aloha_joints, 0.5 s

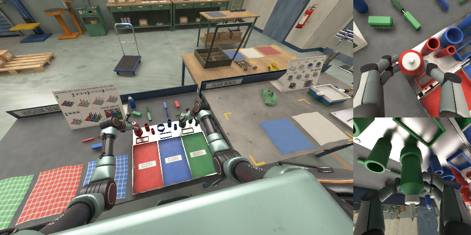R joints 23 2 71 22 -69 -132, 642 -176 98, 42 33 -85, -62 79 0, 41, tips 0 -31 145, 12 27 146, -12 27 147. L joints 21 1 73 20 -69 52, 637 172 98, 43 -31 -85, -58 -82 0, 40, tips 0 27 145, 12 -31 146, -12 -29 146. Torso joints 879. Base. Head -12 52. Camera 129 -16 793, 60 -13 -79, -21 -98 0
[0.375, 0.015, 1.282, 0.350, -1.204, 0.901, 0.32, 0.000, 0.027, 0.145, 0.012, -0.031, 0.146, -0.012, -0.029, 0.146, 0.406, 0.031, 1.236, 0.389, -1.207, -2.301, 0.32, 0.000, -0.031, 0.145, 0.012, 0.027, 0.146, -0.012, 0.027, 0.147, 0.879, 0.000, 0.000, 0.000, -0.211, 0.906]

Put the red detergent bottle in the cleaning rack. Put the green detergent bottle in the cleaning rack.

[0.374, 0.015, 1.243, 0.354, -1.165, 0.886, 0.20, 0.000, 0.015, 0.141, 0.012, -0.022, 0.145, -0.012, -0.018, 0.143, 0.405, 0.029, 1.197, 0.394, -1.169, -2.316, 0.21, 0.000, -0.018, 0.142, 0.012, 0.017, 0.144, -0.012, 0.017, 0.144, 0.879, 0.000, 0.000, 0.000, -0.211, 0.906]
